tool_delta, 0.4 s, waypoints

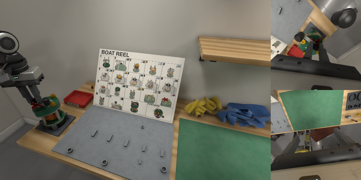R 396 118 159, 0 100 0, 97 0 -23, 110. L -376 314 380, 0 100 0, -99 0 -16, 19. Base. Head 13 36. Camera 480, 0 58 81, 100 0 0

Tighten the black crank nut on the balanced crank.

R500500500 L500500500500500498515 B500500500
